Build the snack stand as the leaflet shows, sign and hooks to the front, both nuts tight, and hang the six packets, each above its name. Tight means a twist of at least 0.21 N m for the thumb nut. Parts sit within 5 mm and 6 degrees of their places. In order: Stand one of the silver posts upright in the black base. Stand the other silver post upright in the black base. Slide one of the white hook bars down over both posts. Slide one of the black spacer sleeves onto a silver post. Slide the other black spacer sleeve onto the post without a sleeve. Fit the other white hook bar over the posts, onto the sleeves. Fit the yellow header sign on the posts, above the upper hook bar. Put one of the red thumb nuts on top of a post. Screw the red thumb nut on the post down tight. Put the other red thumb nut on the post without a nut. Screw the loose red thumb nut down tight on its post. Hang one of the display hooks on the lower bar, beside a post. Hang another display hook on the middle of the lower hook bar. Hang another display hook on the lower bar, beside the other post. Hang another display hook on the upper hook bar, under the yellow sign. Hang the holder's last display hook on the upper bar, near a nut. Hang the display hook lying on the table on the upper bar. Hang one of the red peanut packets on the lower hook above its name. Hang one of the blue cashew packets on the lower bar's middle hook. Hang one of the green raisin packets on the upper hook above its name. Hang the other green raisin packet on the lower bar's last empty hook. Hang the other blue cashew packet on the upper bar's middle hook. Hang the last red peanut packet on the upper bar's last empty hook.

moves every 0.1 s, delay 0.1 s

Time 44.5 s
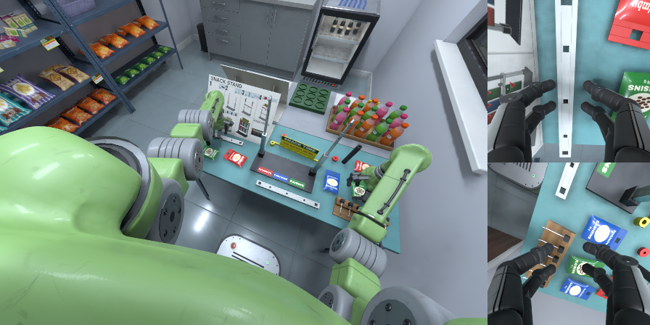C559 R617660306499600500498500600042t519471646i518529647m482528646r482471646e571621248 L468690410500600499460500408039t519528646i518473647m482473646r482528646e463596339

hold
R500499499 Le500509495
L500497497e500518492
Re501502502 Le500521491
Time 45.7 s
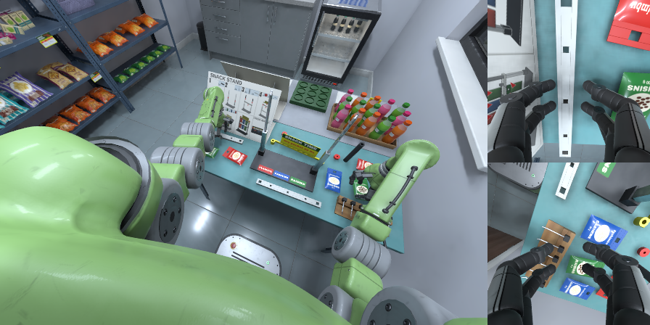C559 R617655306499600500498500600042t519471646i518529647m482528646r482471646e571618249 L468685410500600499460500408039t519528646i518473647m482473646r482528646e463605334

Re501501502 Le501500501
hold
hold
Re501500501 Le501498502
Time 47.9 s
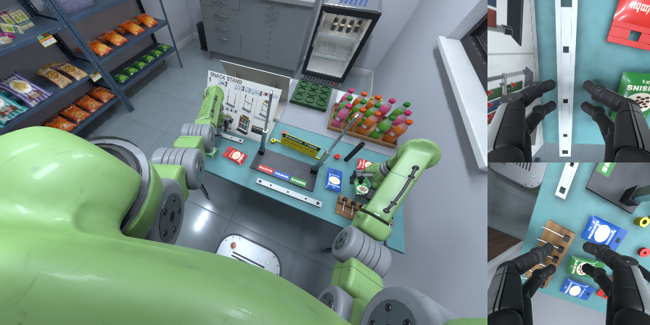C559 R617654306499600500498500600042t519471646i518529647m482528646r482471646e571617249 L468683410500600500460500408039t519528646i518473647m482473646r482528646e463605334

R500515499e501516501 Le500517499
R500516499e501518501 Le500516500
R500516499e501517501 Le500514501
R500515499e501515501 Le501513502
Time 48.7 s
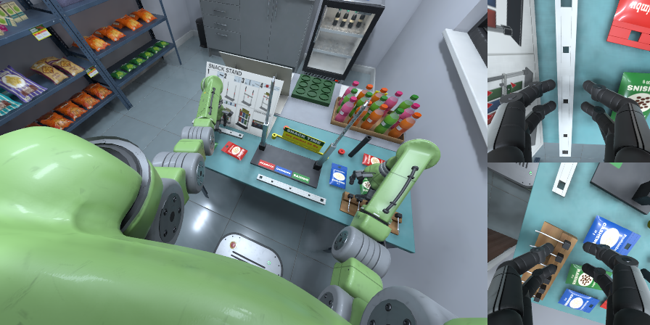C559 R617655306499600500498500600042t519471646i518529647m482528646r482471646e571618249 L468672410500600500460500408039t519528646i518473647m482473646r482528646e463607332

hold
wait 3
L499500499
L499501500
L499502501
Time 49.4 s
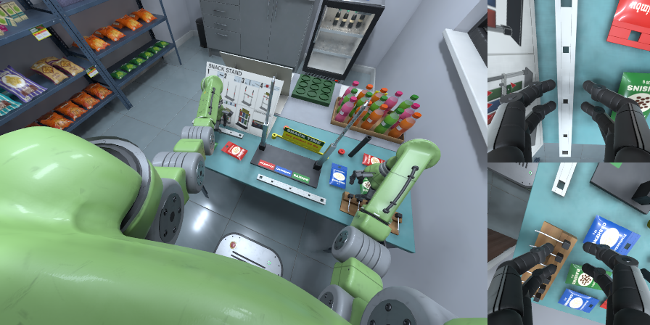C559 R617655306499600500498500600042t519471646i518529647m482528646r482471646e571618249 L468672410500600499460500408039t519528646i518473647m482473646r482528646e463607333

L499502502
L499504501501499500500
L499504500
L499505499
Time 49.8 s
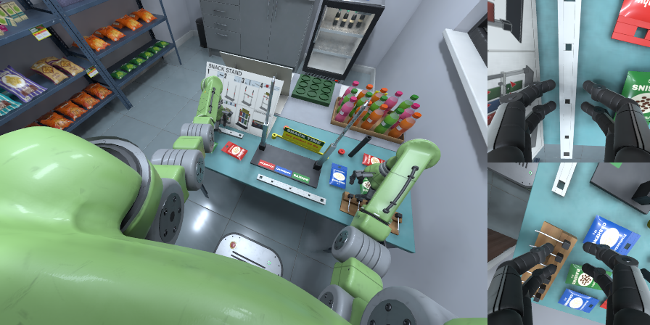C559 R617655306499600500498500600042t519471646i518529647m482528646r482471646e571618249 L467674411500600500461500408039t519528646i518473647m482473646r482528646e463605334

L500505499
L501505499
L501505499
L500503499
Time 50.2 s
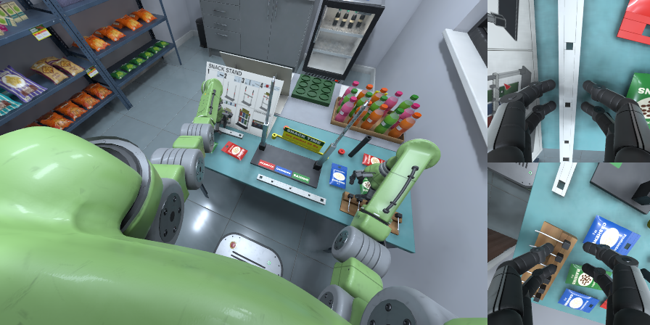C559 R617655306499600500498500600042t519471646i518529647m482528646r482471646e571618249 L467677411500600500461500408039t519528646i518473647m482473646r482528646e463605334

L499502498
L499501498
hold
hold
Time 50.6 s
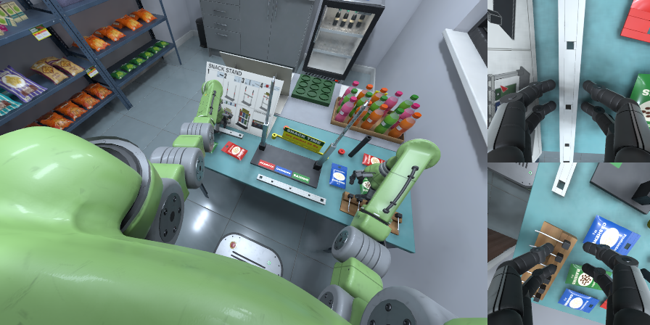C559 R617655306499600500498500600042t519471646i518529647m482528646r482471646e571618249 L467678412500600500461500408039t519528646i518473646m482473646r482528646e463605334

Lt500495500i500505500m500505500r500496500
hold
hold
Lt500496500i500505500m500505500r500496500
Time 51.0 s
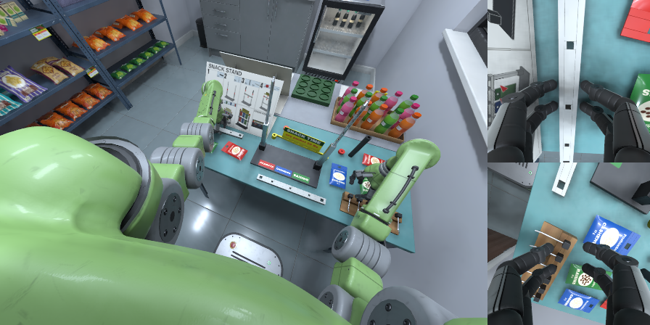C559 R617655306499600500498500600042t519471646i518529647m482528646r482471646e571618249 L467678412500600500461500408031t519523646i518476646m482477646r482525646e463605335

Lt500496500i500505500r500496500
Lt500496500m500504500
Lt500501500i500501500m500499500r500496500
Lt500501500i500499500m500499500r500496500
L500500498t500495499i500507498m500507498r500495499
Lt500480493i500527489m500527489r500475490
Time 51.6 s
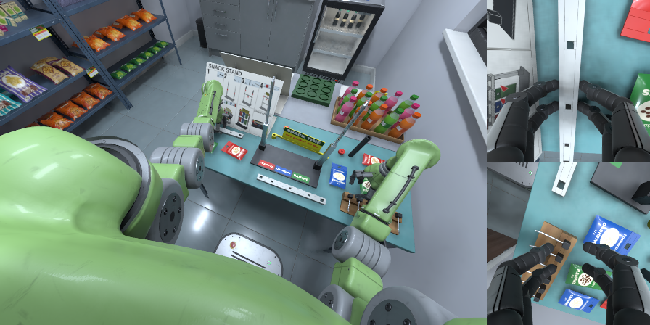C559 R617655306499600500498500600042t519471646i518529647m482528646r482471646e571618249 L467678412500600500461500408027t519521647i518479647m482478647r482520646e463605335

Lt500469484i500543475m500543475r500460476
Lt500465479i500547468m500547468r500454468
Li500546469m500546469
Lt500466480r500455470
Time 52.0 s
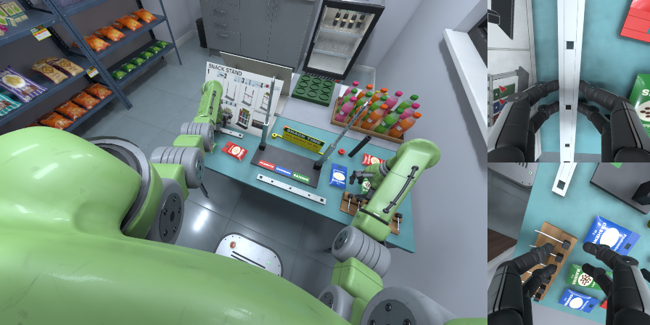C559 R617655306499600500498500600042t519471646i518529647m482528646r482471646e571618249 L467678411500600500461500408021t519518646i518481646m482481646r482518645e463605335

Lt500467481
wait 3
L501499498
hold
hold
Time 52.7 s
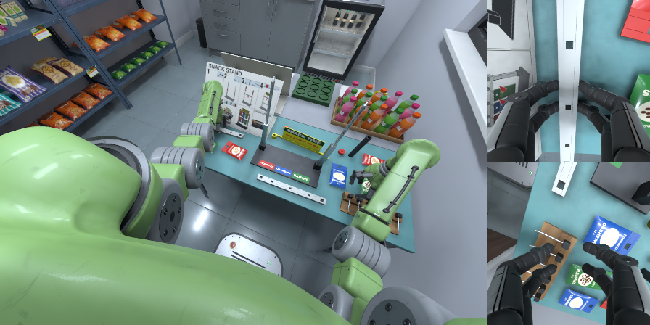C559 R617655306499600500498500600042t519471646i518529647m482528646r482471646e571618249 L467678411501600500461500408021t519518646i518481646m482481646r482518645e463605334

hold
R500499499 L500498498
R500495499 L500494498e501493502
R500489499e501489501 L500488499e501486502
R500483498e500483501 L500481499e501480502
R500479498e501479501 L500477498e501476502
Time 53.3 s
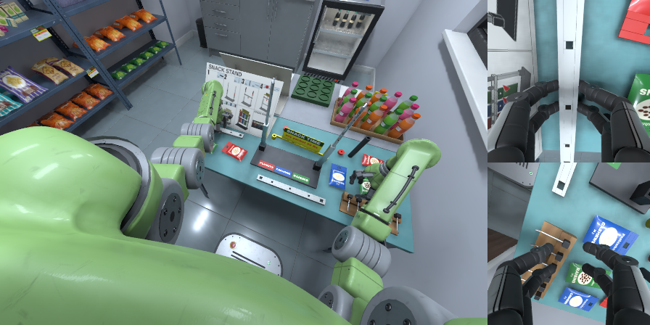C559 R617654306499600500498500600042t519471646i518529647m482528646r482471646e571618249 L467678411500600500461500408021t519518646i518481646m482481646r482518645e463605334

R500474498e501475502 L500472498e501473502
R500470499e501472502 L500468498e501473501
R500470499e501471502 L500469497e501474501
R499472499e501473502 L500472498e501474501
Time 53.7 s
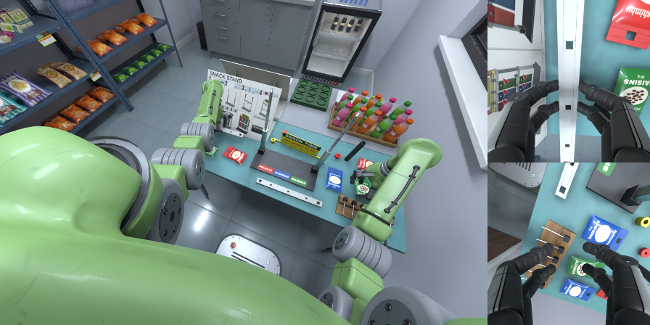C559 R617653306499600500498500600042t519471646i518529647m482528646r482471646e571617249 L467677411501600500461500408021t519518646i518481646m482481646r482518645e463605334

R499477499e501478502 L500476498e501475502
R500479499e501479502 L500477498e501476502
R501478499e501478502 L500477498e501476502
R500477498e501478501 L500476498e501475502
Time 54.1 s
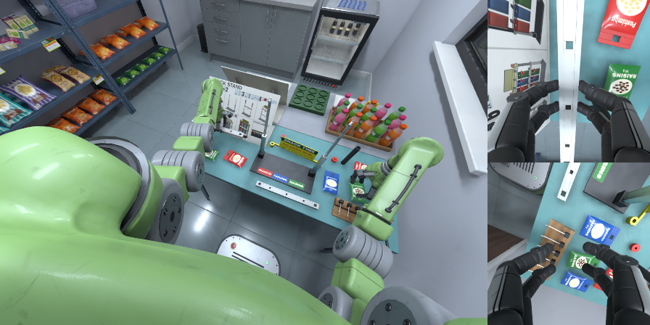C559 R617653306499600500498500600042t519471646i518529647m482528646r482471646e571616249 L467676411500600500461500408021t519518646i518481646m482481646r482518645e463605334

R500477498e501478501 L500477498e501475502
R500478499e501478502 L500477498e501476502
R500478499e501479502 L500477498e501476502
R500478499e501479502 L500477498e501476502
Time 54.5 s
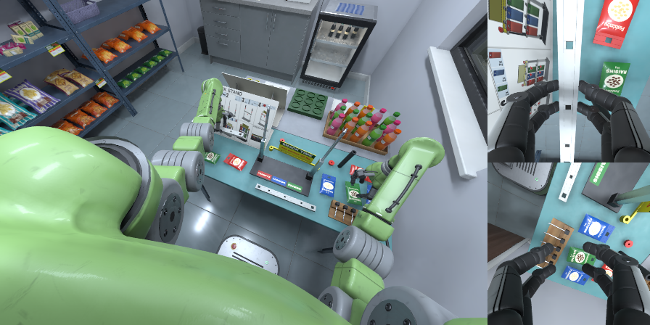C559 R617653306499600500498500600042t519471646i518529647m482528646r482471646e571616249 L467676411500600500461500408021t519518646i518481646m482481646r482518645e463604334

R500477499e501478501 L500476498e501476502
R500477498e501478501 L500476498e501476502
R499478498e501479501 L500477498e501476502
R500480498e501480501 L500479498e501476502
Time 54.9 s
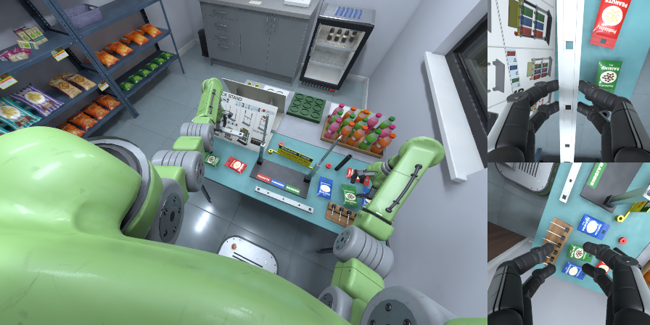C559 R617652306499600500498500600042t519471646i518529647m482528646r482471646e571616249 L467676411500600500461500408021t519518646i518481646m482481646r482518645e463604334

R500484499e501483502 L500483498e501476503
R500489499e501489502 L500488498e501482503
Re501495502
hold
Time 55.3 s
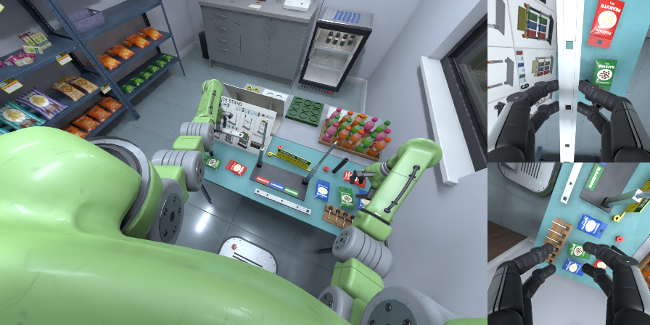C559 R617654306499600500498500600042t519471646i518529647m482528646r482471646e571617249 L467677411500600500461500408021t519518646i518481646m482481646r482518645e463604334

hold
hold
hold
L500487497
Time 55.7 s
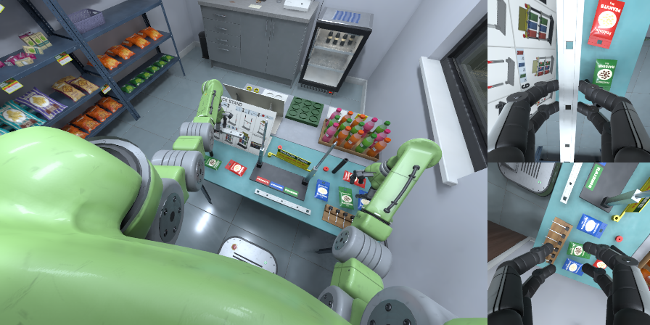C559 R617654306499600500498500600042t519471646i518529647m482528646r482471646e571617249 L467677411500600500461500408021t519518646i518481646m482481646r482518645e463604334

L502475496
L504464494
L507459492
L508455492
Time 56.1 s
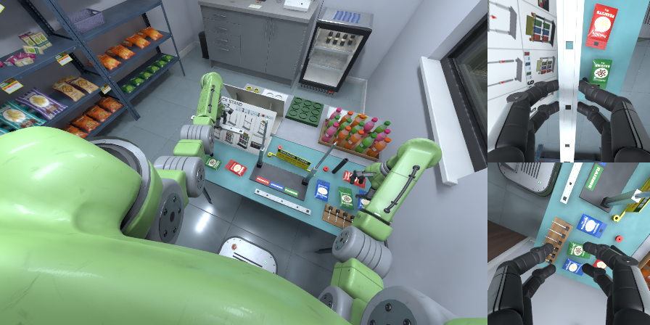C559 R617654306499600500498500600042t519471646i518529647m482528646r482471646e571617249 L468667410501600501461501408021t519518646i518481646m482481646r482518645e463605332

L507454492e504490502
L506454492e504487503
L505454492e504484503
L505454493
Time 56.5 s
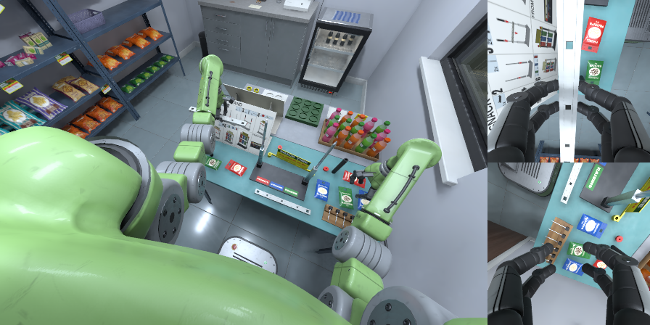C559 R617654306499600500498500600042t519471646i518529647m482528646r482471646e571618249 L471649407500600501461501408021t519518646i518481646m482481646r482518645e464603331

L505454494
L504453493
L504453492
L508458491
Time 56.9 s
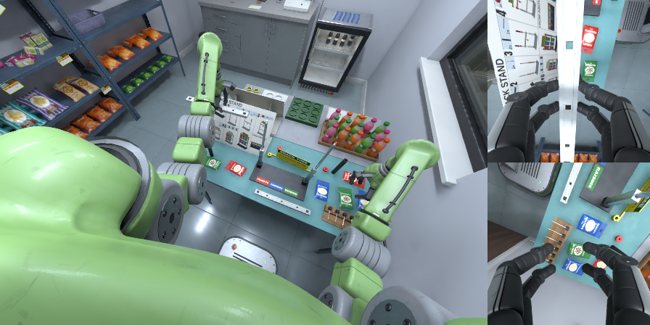C559 R617655306499600500498500600042t519471646i518529647m482528646r482471646e571618249 L473630405500600501461501408021t519518646i518481646m482481646r482518645e465594331

L514465490
L524475486499501500500
L533484482499502500500
L537491478
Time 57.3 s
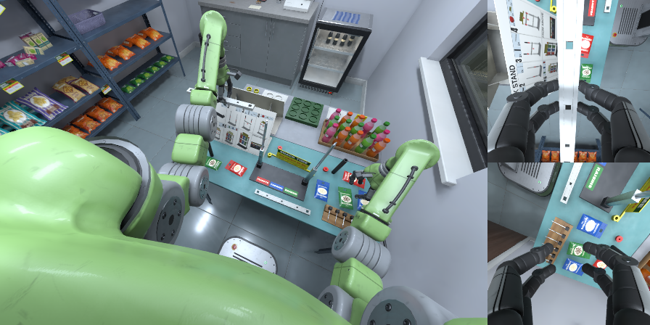C559 R617655306499600500498500600042t519471646i518529647m482528646r482471646e571618249 L480618401501600500460501408021t519518646i518481646m482481646r482518645e468583329

L539493476500502500500
L540494475500502500500i500547468r500456471
L540494475499502500500
L539495477
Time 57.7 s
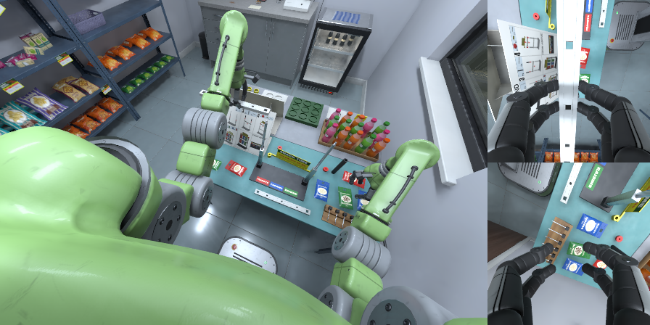C559 R617655306499600500498500600042t519471646i518529647m482528646r482471646e571618249 L497616391500600501458501409021t519518646i518481646m482481646r482518645e475581322

L539496478499501500500
L540498479500501500500
L540499480
L540500479
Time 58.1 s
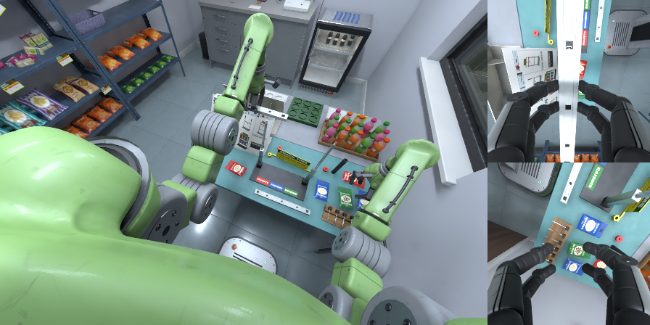C559 R617655306499600500498500600042t519471646i518529647m482528646r482471646e571618249 L513615382500600501456500410021t519518646i518481646m482481646r482518645e482578316

L539500478
L539500478
L540500480
L540500481e522501498
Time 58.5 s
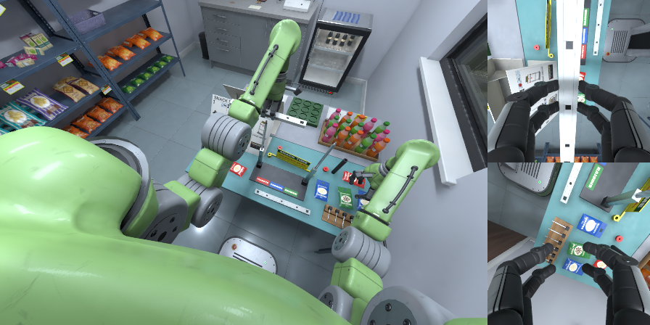C559 R617655306499600500498500600042t519471646i518529647m482528646r482471646e571618249 L530615373500600500456500410021t519518646i518481646m482481646r482518645e489577311

L540500481e522503499
L539500481
L538500481
L538501480
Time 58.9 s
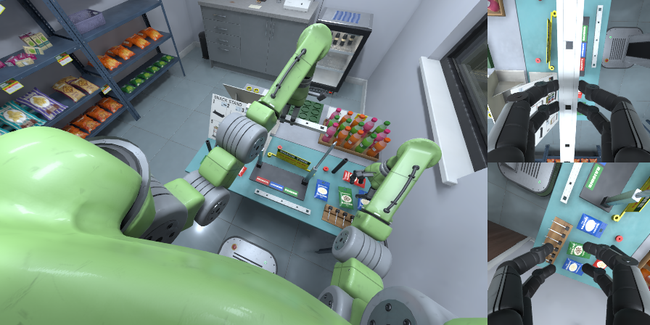C559 R617654306499600500498500600042t519471646i518529647m482528646r482471646e571618249 L547615365499600500456500410021t519518646i518481646m482481646r482518645e498576309

L536503481
L528508486
L517513492
L507514496
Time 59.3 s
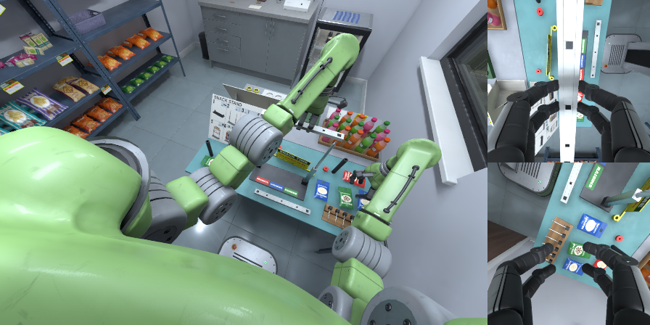C559 R617654306499600500498500600042t519471646i518529647m482528646r482471646e570618249 L561618358499600500456500410021t519518646i518481646m482481646r482518645e506575307

L502512498500501499500e503513501
L499506499
L498501499
hold
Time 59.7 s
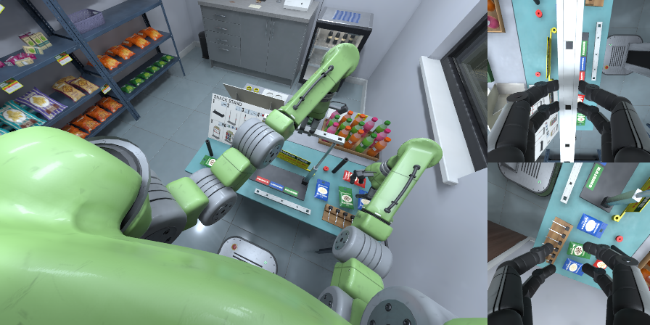C559 R617653306499600500498500600042t519471646i518529647m482528646r482471646e571617249 L563621358500600500456500410021t519518646i518481646m482481646r482518645e508579307

hold
hold
hold
L497499499
L496499500
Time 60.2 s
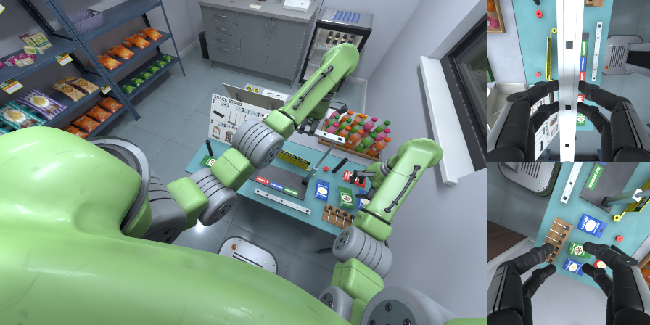C559 R617653306499600500498500600042t519471646i518529647m482528646r482471646e571617249 L563622358500600500456500410021t519518646i518481646m482481646r482518645e508579307

hold
hold
hold
hold
L498498500500499500500
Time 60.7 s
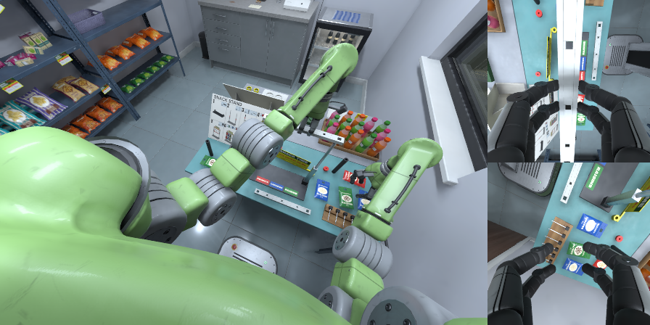C559 R617653306499600500498500600042t519471646i518529647m482528646r482471646e571617249 L562622358500600500456500410021t519518646i518481646m482481646r482518645e507579307

L497499501
L497502501
L497504501
L497504501
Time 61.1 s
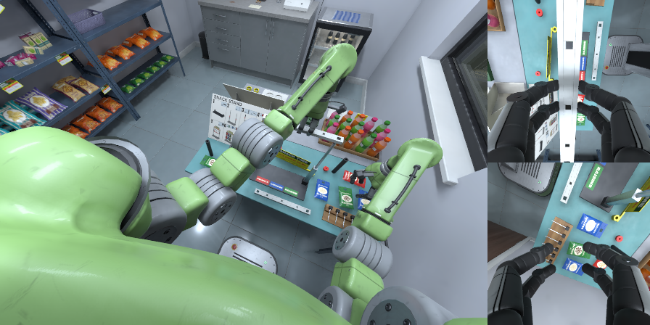C559 R617653306499600500498500600042t519471646i518529647m482528646r482471646e571617249 L562622358500600500456500410021t519518646i518481646m482481646r482518645e507579307

L497504500
L497504499
L497504499
L498504499
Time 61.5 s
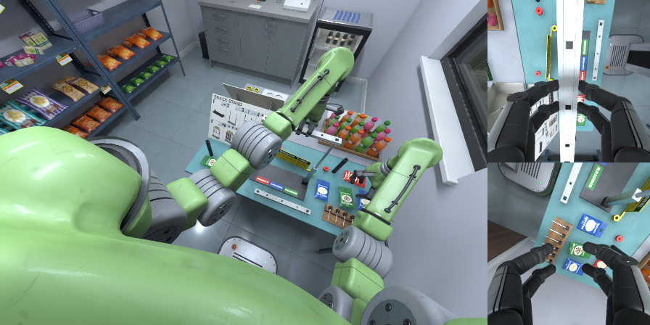C559 R617653306499600500498500600042t519471646i518529647m482528646r482471646e571617249 L562625359500600500456500410021t519518646i518481646m482481646r482518645e507581308

L498504499
L498504499
L498504499
L499505499
